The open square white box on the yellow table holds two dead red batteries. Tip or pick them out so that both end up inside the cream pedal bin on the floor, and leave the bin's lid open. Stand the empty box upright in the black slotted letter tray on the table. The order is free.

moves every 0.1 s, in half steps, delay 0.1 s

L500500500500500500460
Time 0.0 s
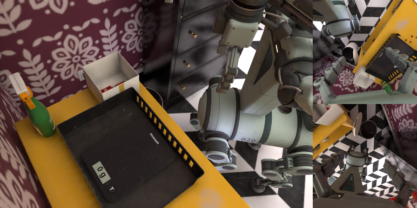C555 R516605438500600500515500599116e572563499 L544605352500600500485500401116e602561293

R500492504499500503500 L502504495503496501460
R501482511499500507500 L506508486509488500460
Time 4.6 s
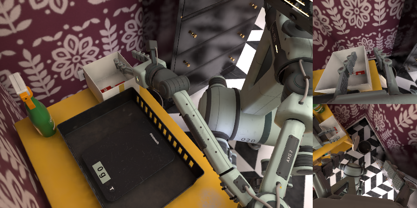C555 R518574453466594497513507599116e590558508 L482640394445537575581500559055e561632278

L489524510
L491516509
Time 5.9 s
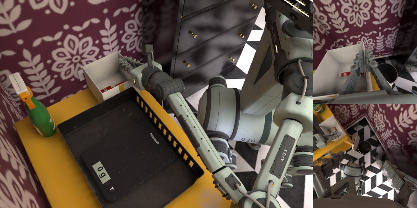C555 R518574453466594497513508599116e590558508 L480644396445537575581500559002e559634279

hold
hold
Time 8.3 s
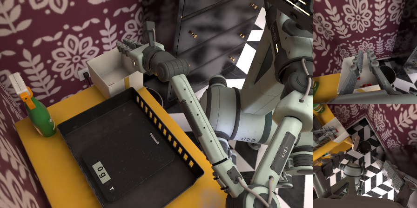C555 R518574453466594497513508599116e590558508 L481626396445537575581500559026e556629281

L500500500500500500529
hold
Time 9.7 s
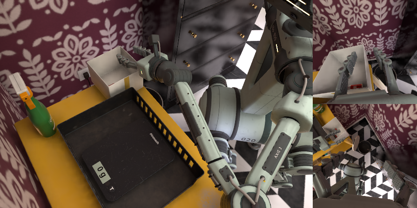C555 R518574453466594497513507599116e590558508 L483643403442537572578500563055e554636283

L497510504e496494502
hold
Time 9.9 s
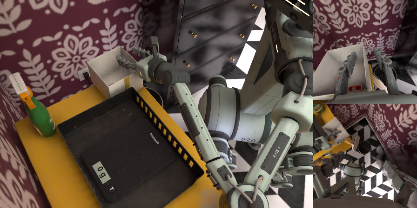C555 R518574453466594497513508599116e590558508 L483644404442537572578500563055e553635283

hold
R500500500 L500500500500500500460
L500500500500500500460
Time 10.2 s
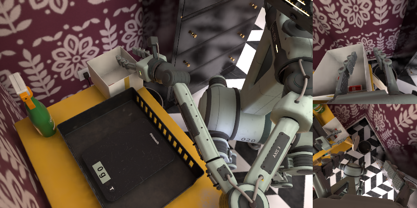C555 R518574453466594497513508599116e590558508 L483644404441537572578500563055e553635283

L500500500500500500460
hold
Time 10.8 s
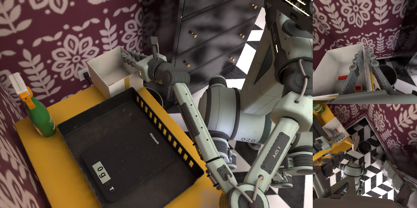C555 R518574453466594497513508599116e590558508 L483644404441537572578500563003e553635283

hold
hold
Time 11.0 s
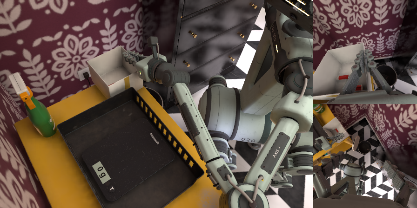C555 R518574453466594497513508599116e590558508 L483644404441537572578500563002e553635283

L500498500
L500486500
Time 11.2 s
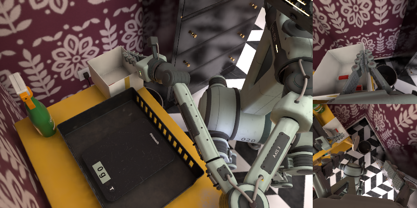C555 R518574453466594497513508599116e590558508 L483644404442537572578500563002e553635283

L500470500
L502458499
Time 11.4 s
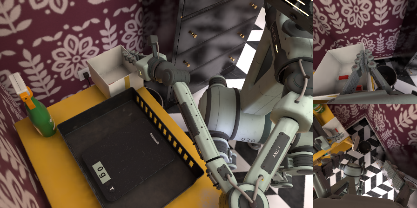C555 R518574453466594497513507599116e590558508 L483641404442537572578500563002e553634283

L499452498
L499456498
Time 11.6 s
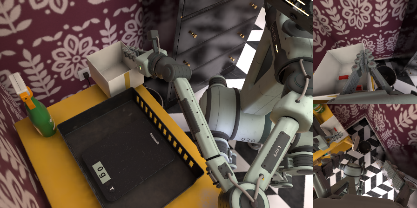C555 R518574453466594497513507599116e590558508 L483636403442537572578500563002e552633284

L500468500
L500482500
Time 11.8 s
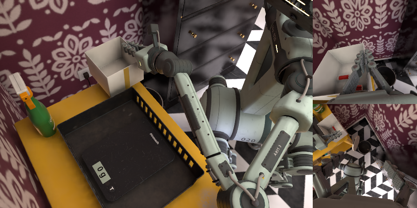C555 R518574453466594497513507599116e590558508 L483632403442537572578500563002e552631284

hold
hold
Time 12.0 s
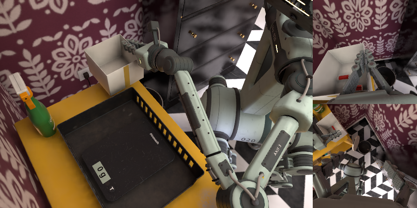C555 R518574453466594497513507599116e590558508 L483631403442537572578500563002e551631284

hold
L503502519492504502500
L508504539486510503500
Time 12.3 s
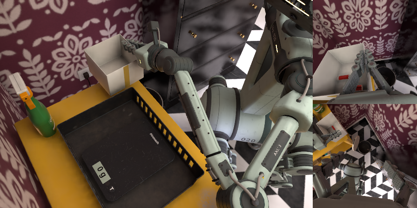C555 R518574453466594497513507599116e590558508 L483631404442538572578500563002e550631285

L512506556478514504500
L516510568471520505500
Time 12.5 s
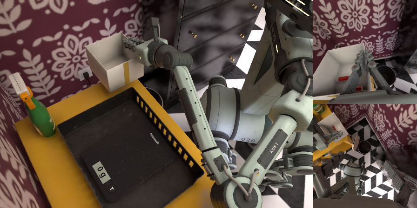C555 R518574453466594497513507599116e590558508 L484632409445542572581505559002e544630290

L520520582467524505500e432478571
L525530588463526507500e433470582
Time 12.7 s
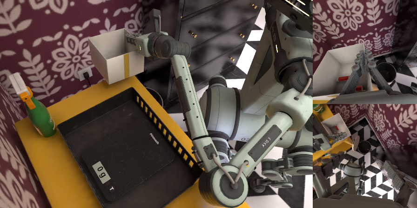C555 R518574453466594498513507599116e590558508 L486634417450550571585513551002e537628298

L530538583460526509500
L532544578461528510500
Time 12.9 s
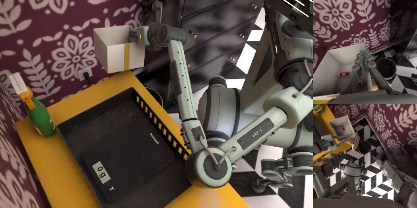C555 R518574453466594498513507599116e590557508 L488637427456559568589523539002e529624308

L532556569462530510500
L532562560464532509500
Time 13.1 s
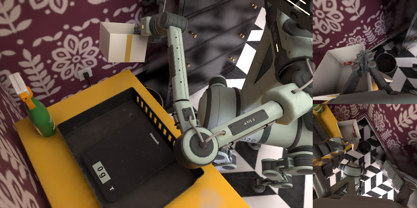C555 R518574453466594498513507599116e590558508 L492643436461567563592531525002e524623318

L529568555464532509500
L527574549464534509500
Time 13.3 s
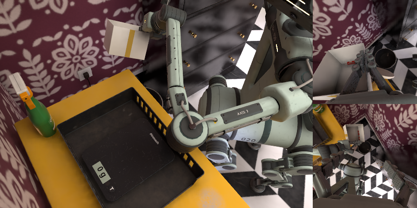C555 R518574453466594498513507599116e590558508 L495651442466575557593536508002e521622327

L525576541466534508500
L525576532468534507500
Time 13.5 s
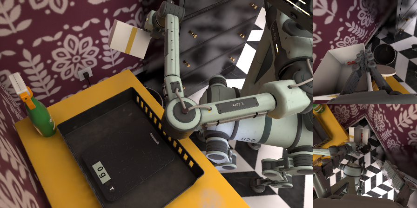C555 R518574453466594498513507599116e590558508 L498659448471581550592539490002e519622335

L520578522468536507500
L513578513469538504500
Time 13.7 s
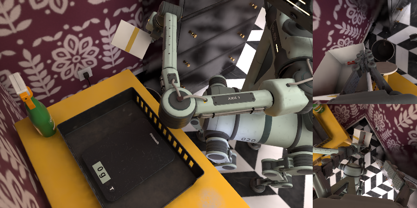C555 R518574453466594498513507599116e590558508 L501668451475587543588538473002e518623341

L507578505470538502500
L500576500470538503500
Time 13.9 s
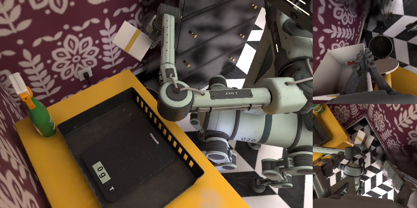C555 R518574453466594498513507599116e590558508 L502677452481591536583535455002e517625347

L492578493470538503500
L485580487470538503500
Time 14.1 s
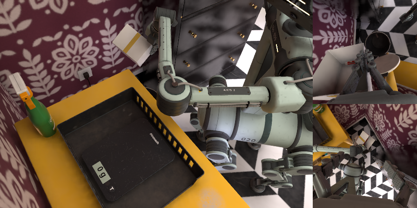C555 R518574453466594498513507599116e590558508 L502686452485595527574529440002e517627352

L478580482471538505500
L472580478474538506500
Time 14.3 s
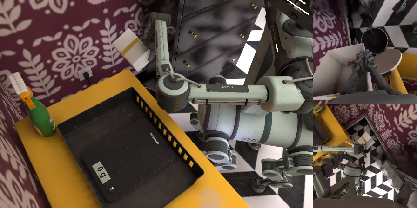C555 R518574453466594498513507599116e590558508 L500695450488598518564522426002e517629356

L468582471474538506500
L464580467473536509500
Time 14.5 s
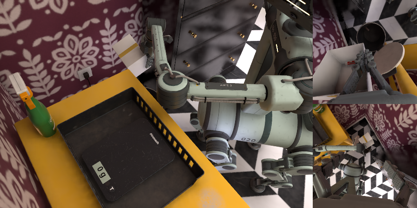C555 R518574453466594498513507599116e590558508 L496705448488599510552515416002e517632359

L467578469475534512500
L473576473476534514500
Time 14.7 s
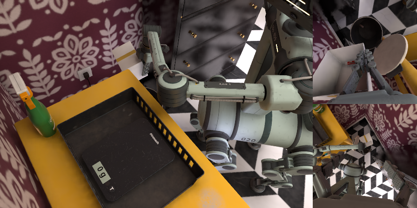C555 R518574453466594498513507599116e590558508 L492714444486599501539507408002e518635363

L474568475477532516500
L475560481479528517500
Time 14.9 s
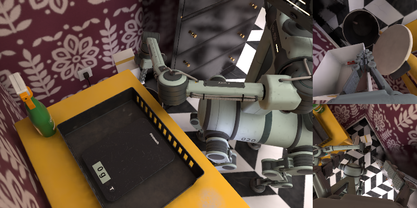C555 R518574453466594498513507599116e590558508 L489722441481598494527499404002e519637366

L477552485480526519500
L480548487480524523500
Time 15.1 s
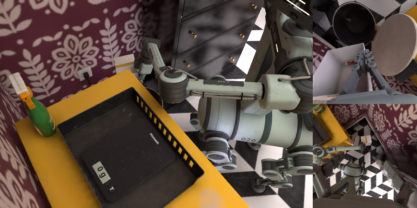C555 R518574453466594498513507599116e590558508 L486729439474596488517493402002e520639369

L488542493481522525500
L492536497484518526500
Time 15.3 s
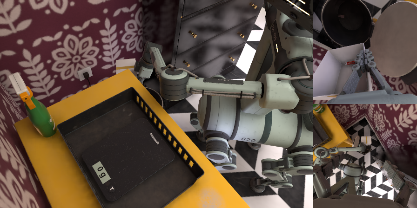C555 R518574453466594498513507599116e590558508 L484734437464592484508486401002e521641373

L496530500488512530500
L503526501492508533500
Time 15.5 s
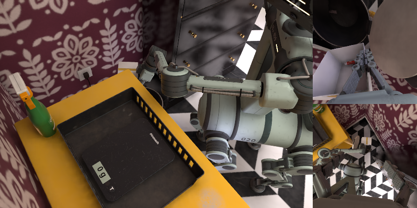C555 R518574453466594498513507599116e590558508 L483738437454586481504480402002e522643377

L510518502496502533500
L514512502503494534500
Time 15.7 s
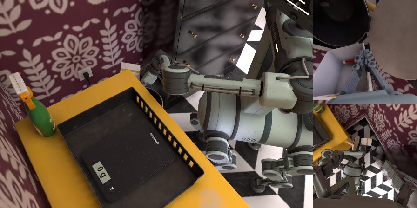C555 R518574453466594498513507599116e590558508 L484741437442579480504478403002e524645380

L521510501508490534500
L523506502509488531500
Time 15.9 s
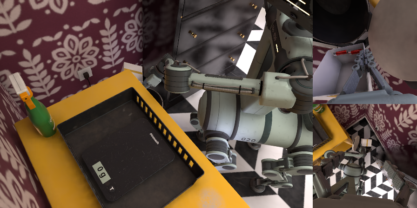C555 R518574453466594497513507599116e590558508 L486742438433571479510481402002e525648383

L522504500509488527500
L520504499508488525500
